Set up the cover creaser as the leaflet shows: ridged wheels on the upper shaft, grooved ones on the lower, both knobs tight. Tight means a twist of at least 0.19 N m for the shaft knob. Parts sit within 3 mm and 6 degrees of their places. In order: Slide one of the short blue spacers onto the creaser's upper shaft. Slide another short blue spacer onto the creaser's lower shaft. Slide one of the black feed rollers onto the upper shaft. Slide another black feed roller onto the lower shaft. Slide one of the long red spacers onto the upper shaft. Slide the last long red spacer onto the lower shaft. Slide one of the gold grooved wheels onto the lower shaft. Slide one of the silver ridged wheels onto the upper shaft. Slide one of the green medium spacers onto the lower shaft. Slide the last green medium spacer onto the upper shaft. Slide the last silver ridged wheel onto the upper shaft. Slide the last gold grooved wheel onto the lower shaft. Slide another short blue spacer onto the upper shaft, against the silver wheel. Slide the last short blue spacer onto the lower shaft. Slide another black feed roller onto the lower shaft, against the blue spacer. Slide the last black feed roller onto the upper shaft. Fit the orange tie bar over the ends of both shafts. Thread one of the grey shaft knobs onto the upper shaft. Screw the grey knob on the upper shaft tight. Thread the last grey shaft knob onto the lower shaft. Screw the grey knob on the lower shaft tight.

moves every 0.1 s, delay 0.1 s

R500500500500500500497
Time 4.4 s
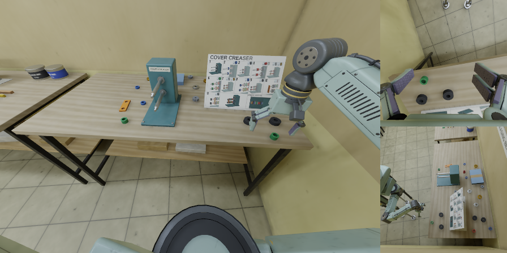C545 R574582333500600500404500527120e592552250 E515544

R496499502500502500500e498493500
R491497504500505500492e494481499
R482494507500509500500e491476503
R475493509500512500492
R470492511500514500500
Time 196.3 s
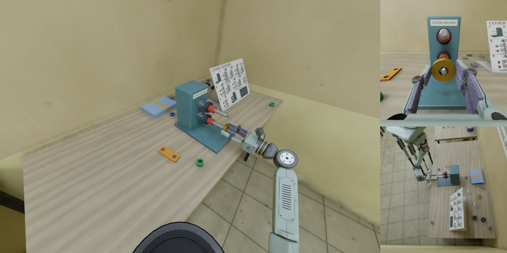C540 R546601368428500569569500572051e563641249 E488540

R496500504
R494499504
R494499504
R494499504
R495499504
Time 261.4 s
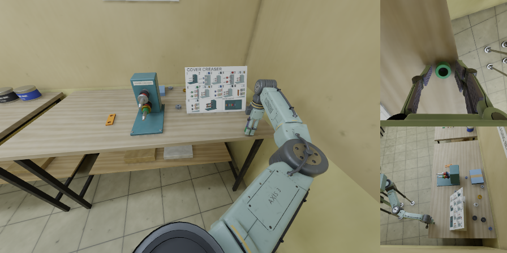C540 R585618390500600500484500401052e570570302 E488540

hold
hold
hold
hold
hold
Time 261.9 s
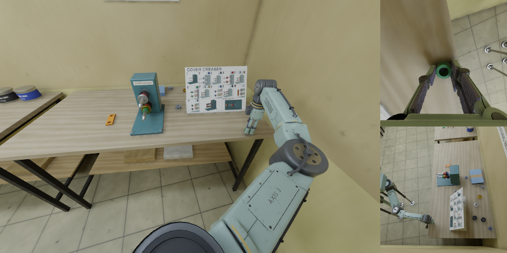C540 R585618390500600500484500401032e570571302 E488540

hold
hold
hold
R499490501
R497479501
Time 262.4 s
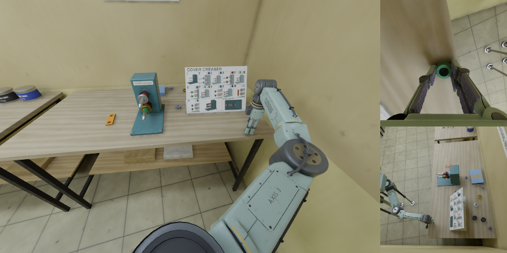C540 R585617390500600500484500401032e570570302 E488540

R492468500501499500500
R487466499501498499500e498481498
R477471499503493497500
R467481498505489495500
R462489497506487494500
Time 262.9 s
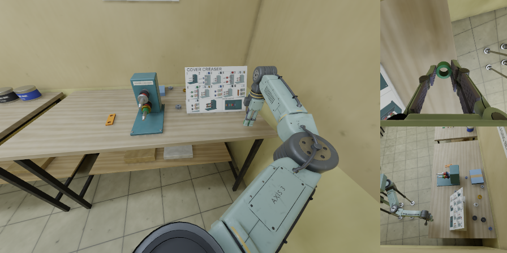C540 R576602390505600505493505400032e571563299 E488540

R460491498506486494500e508494487
R457492498506486494500
R457492497506486494500
R458493497506486494500e502495494
R458491498506486494500
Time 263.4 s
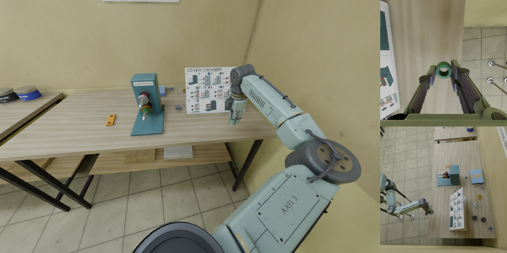C540 R554599389514597519518516403032e574561294 E488540

R459491498506486494500
R459491499506486494500
R460492498507486493500e497492501
R462492497507486493500
R464492496508487493500
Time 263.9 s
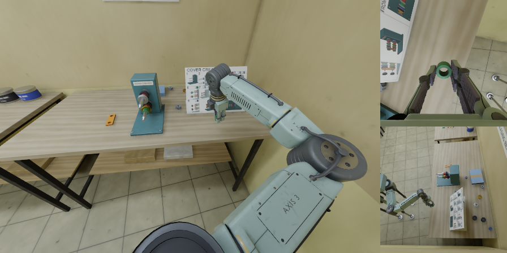C540 R532593387519591536546523415032e573557294 E488540

R465492496509488493500
R468494496510490493500e498492499
R470494495510490492500
R472495494510490492500
R472495493511490493500
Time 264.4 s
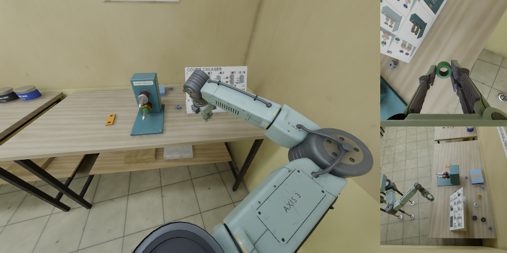C540 R516590385523580555564529429032e572553295 E488540

R472496494511490493500
R471495495511490492500
R471496495510490492500e494491505
R471497494511490492500
R471496494511490492500
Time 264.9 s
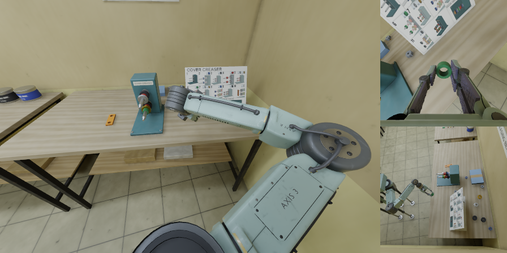C540 R503589382522566572578532446032e569551296 E488540

R472495495511490492500
R472495495510490492500
R471495494511490492500e491501512
R471494494511490492500e492509515
R471495494511490492500
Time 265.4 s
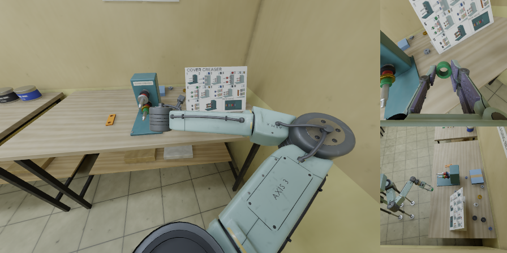C540 R488585379516548586590528467032e565550302 E488540

R472495494511490492500
R471495493511490492500
R470495494511490492500e488508517
R470495495511490492500e487513520
R467496496511490492500
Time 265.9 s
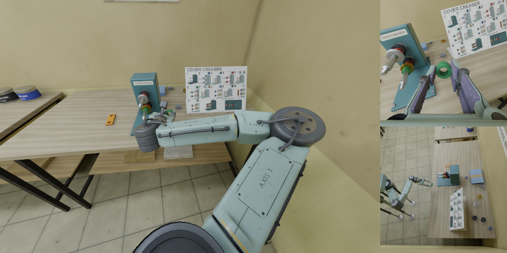C540 R471583376505526596598517491032e558552310 E488540

R463495495511491492500
R458496496511492493500
R455497498511492494500
R453498499511492494500
R453499499511493494500
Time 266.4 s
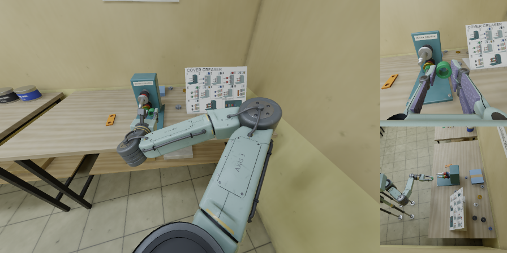C540 R451582374494509599600506506032e541550323 E488540

R463499499508494496500e469508519
R477500500505496497500e485516512
R490500501
hold
hold
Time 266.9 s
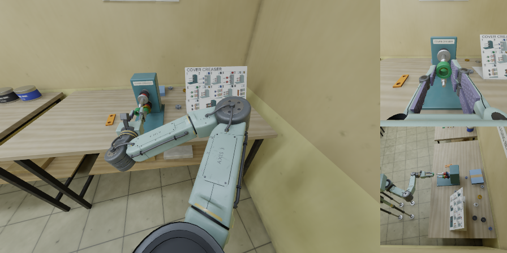C540 R440581374488500599599501512032e532553328 E488540

hold
hold
R500500500
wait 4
R500500502
R500501504501500500500
R500502506
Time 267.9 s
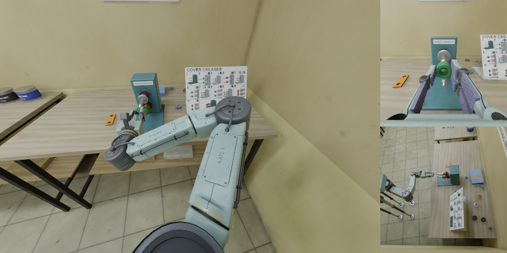C540 R440581375488500599599501512032e532553328 E488540

R500502506
R500501506
R500501506
R500501506
R500501506
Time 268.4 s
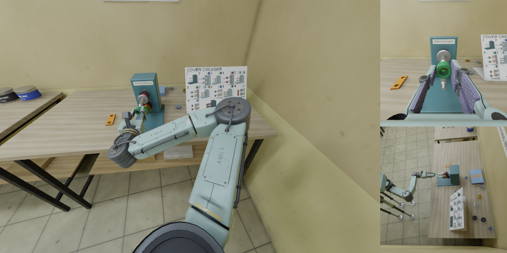C540 R440582378488500599599501512032e533554329 E488540

R500500506
R499500506
R499500506
R499500506
R499500506
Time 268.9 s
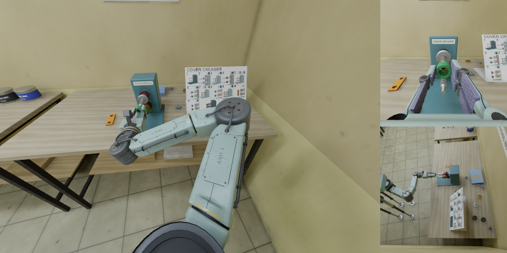C540 R440582381488500599599501512032e533554329 E488540

R499500506
R499501505
R499500505
R499500505
R499500506
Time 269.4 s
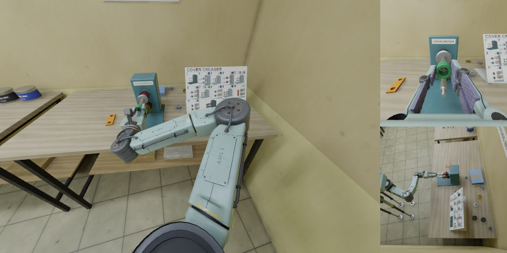C540 R439582385488500599599501512032e532555329 E488540

R500500506
R500500506
R500500506
R500501508
R500501507
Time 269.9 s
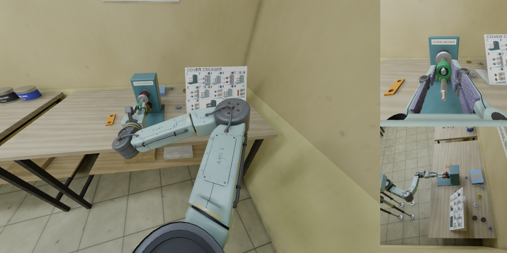C540 R439582387488499599599501512032e533555329 E488540

R500501507
R500501507
R500501507
R500501507
R500501507
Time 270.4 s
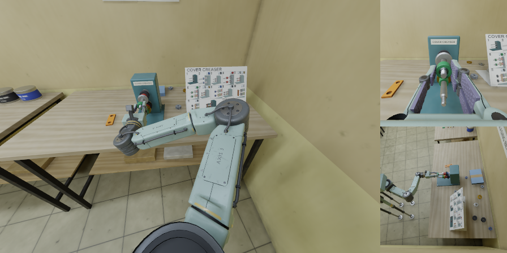C540 R439582391488499599599501512032e532555329 E488540

R500500507
R500500507
R500501507
R500501507
R500501507
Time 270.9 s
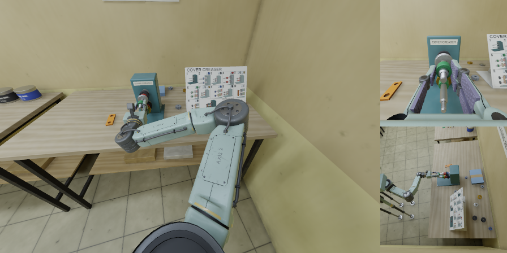C540 R438582394488499599599501512032e532556329 E488540

R500501507
R500500506
R500500506
R500500506
R499500507
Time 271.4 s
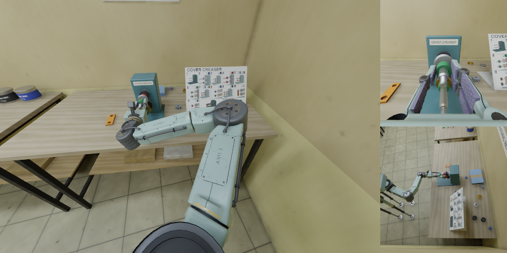C540 R438582397488500599599501512032e532556330 E488540

R499501507
R499501506
R500500506
R500500506
R499501506
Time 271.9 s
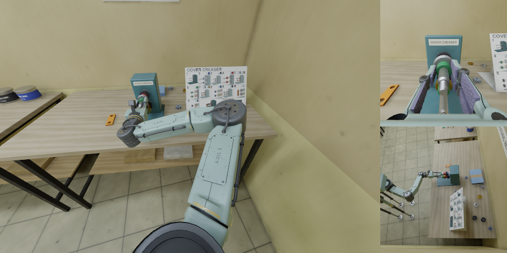C540 R437582400488500599599501512032e531557330 E488540

R499501506
R499501506
R500501506
R500501507
R499501507
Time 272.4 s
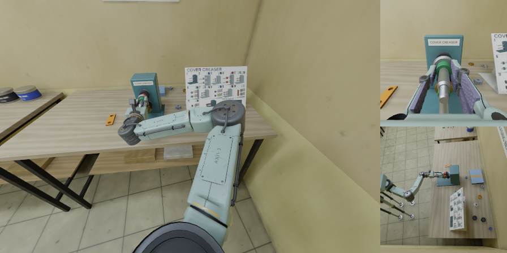C540 R437582403488499599599501512032e530557330 E488540

R499501508
R499501507
R499501507
R499500507
R500501501
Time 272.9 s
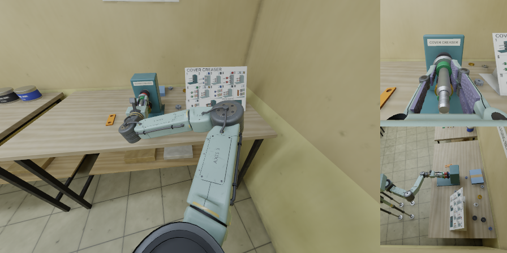C540 R437582405488500599599501512032e530558331 E488540

hold
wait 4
R500500500
hold
hold
hold
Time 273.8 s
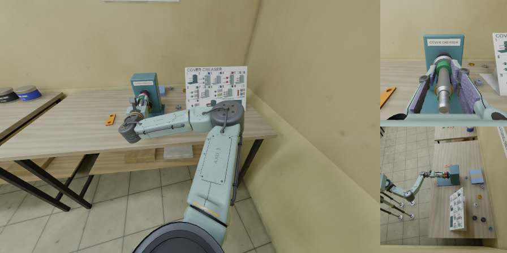C540 R437582405488500599599501512032e530558331 E488540

R500501500500500500540
hold
hold
R500499500
hold
hold
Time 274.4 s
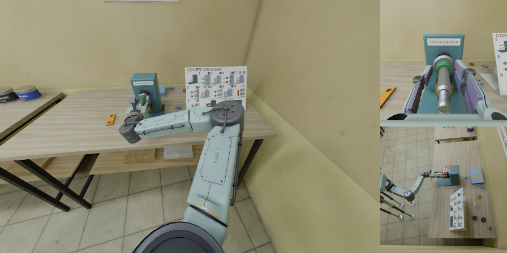C540 R437582405488500599599501512058e530558331 E488540

hold
hold
hold
hold
R501500491
R502499479
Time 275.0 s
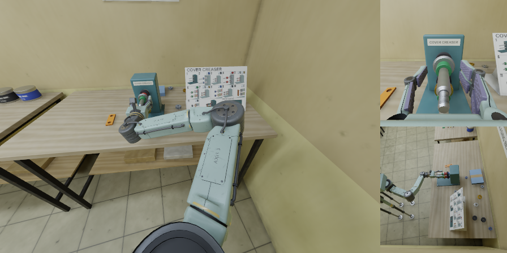C540 R437582402488500599599501512072e530558330 E488540

R504499465
R505500456
R506501450
R506501451e501494498
R504500463
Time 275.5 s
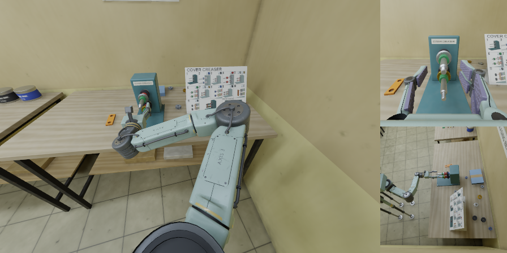C540 R440582382488500599599501512072e533556329 E488540

R502500477
R500500490
hold
hold
hold
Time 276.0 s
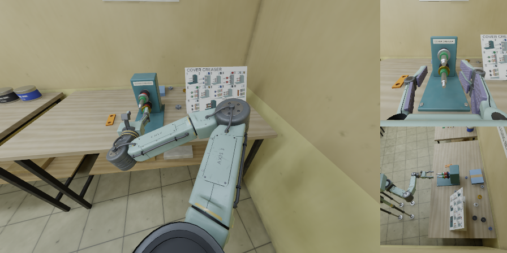C540 R440582376488500599599501512072e533555329 E488540

R503494499498501502500
R505487497495503504500
R508478496492504507500
R508473496490505509500
R509473497490506510500
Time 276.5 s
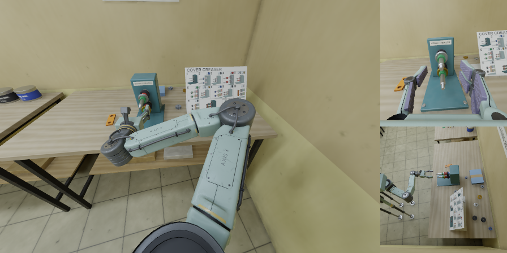C540 R443574374493509599599511506072e536555327 E488540

R508477498490506510500
R508482500489507511500
R507485501489507511500
R507488502489506510500
R506489502490506510500e500494498
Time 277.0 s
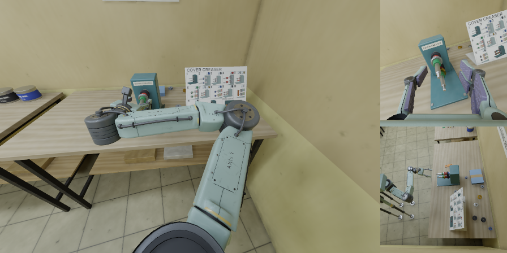C540 R447565374500528596596528492072e536557328 E488540

R507489502490506510500e501486495
R507488502490506510500
R507488502489506511500e501490496
R506491502489506511500e501486494
R506489501489506510500
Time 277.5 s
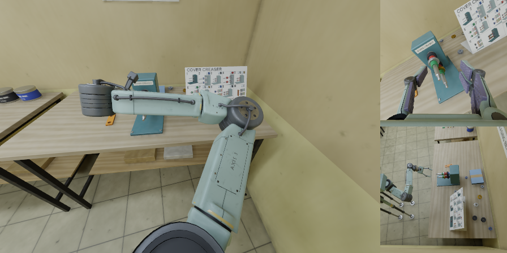C540 R451559375504547588586544473072e536551326 E488540

R506489501489506510500
R506490502489506510500e499494498
R505490502490506510500e501486494
R506488501490507510500
R506488501489506510500
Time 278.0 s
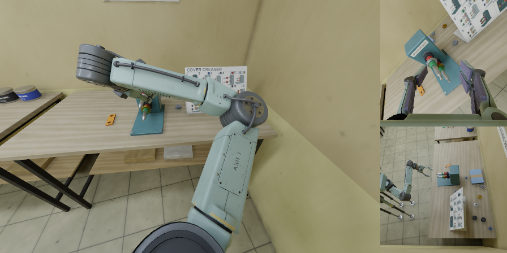C540 R453554376503562578574551457072e536547324 E488540

R506490502489506510500e499499500
R506489502489506511500e501492496
R506488502490506510500e503487493
R506488502490506510500
R506489502489506510500
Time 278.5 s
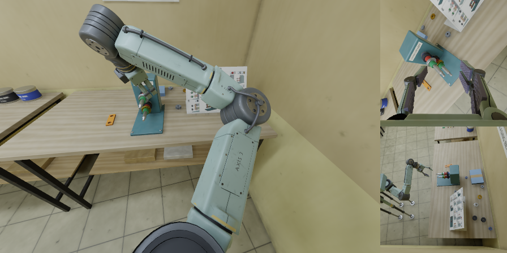C540 R456548377498576565560553440072e536544323 E488540

R506490502489506511500
R506489501489506511500
R506489501490506510500
R505491501493505507500e498497499
R504495501495503505500
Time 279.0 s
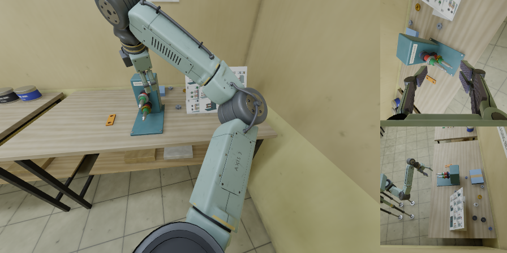C540 R459543377489586550543550425072e535544324 E488540

hold
hold
hold
hold
B503498500
B509495499
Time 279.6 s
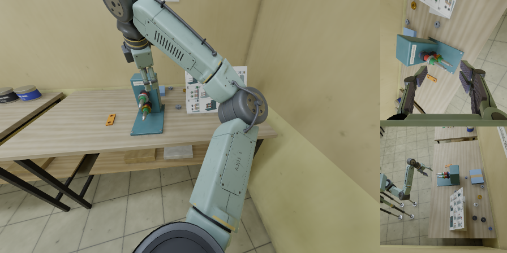C540 R460542378488586549542549424072e535544324 E488540

R500500501 B516491498
B523486497
B530482497
B536479497
B541476496
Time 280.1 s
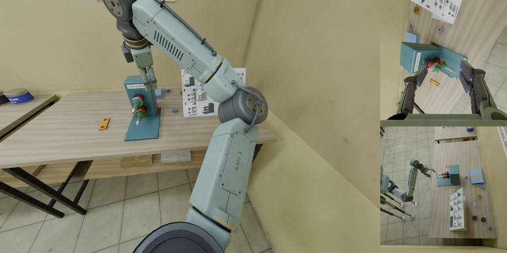C540 R460542378488586549542549424072e535544324 E488540

B546473495
B550470494
B556467494
B559465494
B561464494
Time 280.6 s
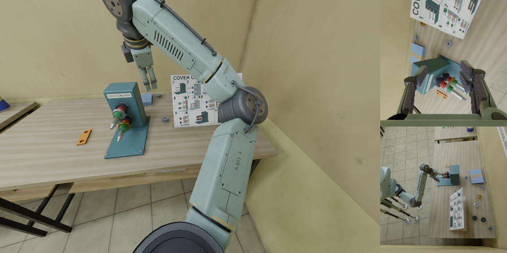C540 R460542377488586549542549423072e535544323 E488540

B563463493
B565462493
B567460493
B565461493
B563462493
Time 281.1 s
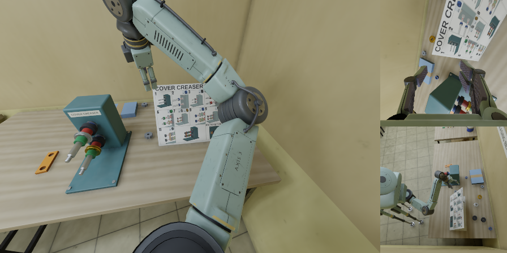C540 R460542378488587549542549423072e535544323 E488540

B562463493
B561464494
B559465494
B555468494
R500499499 B551470495
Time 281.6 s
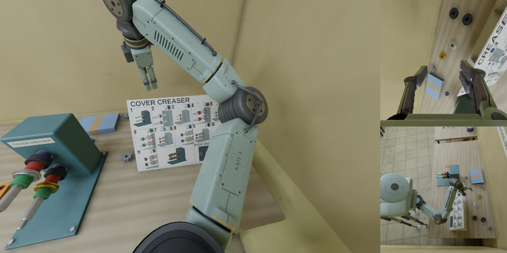C540 R460542378488586549542549423072e535544323 E488540

B545474495
B540476496
B534480496
B528483497
B522487498
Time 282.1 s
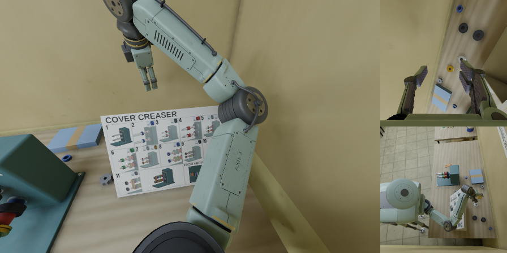C540 R460542378488587549542549423072e534544322 E488540

B515491499
B508496499
hold
hold
hold
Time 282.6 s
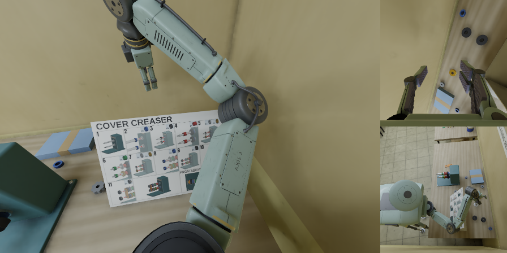C540 R460542378488586549542549424072e535544324 E488540

hold
hold
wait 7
R498503500
R493509501498499499500e498499501
R487520501496497497500e495497501
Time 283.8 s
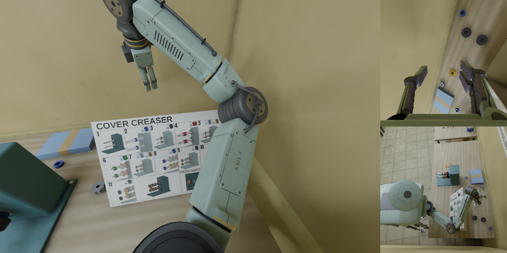C540 R458544378488587548542548423072e534544324 E488540

R481531501493496496500e493495501
R476543501491495496500e490496502
R475551500489495496500e489494502
R476558499488495495500e488494502
R480564498486497496500e487493502
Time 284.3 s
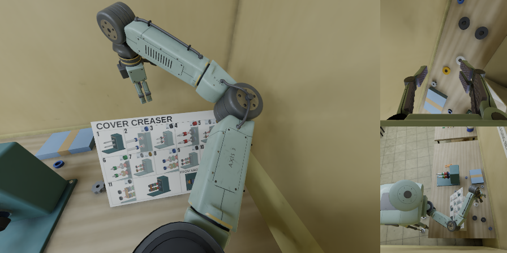C540 R448563378492593535551534421072e529541325 E488540

R485566497485499496500e487494502
R492564497486501497500e488494501
R498560497487502498500e489493501
R503556497488504498500e491494500
R506546498491505499500e492495500
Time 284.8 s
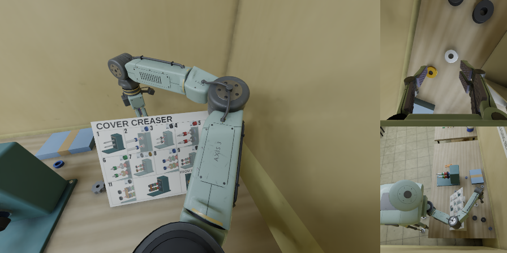C540 R444598377499600509551508414072e523538326 E488540

R508538499493505499500e494496499
R509529501495505500500e495496499
R507519501496504500500e497497500
R504510500
R501504500
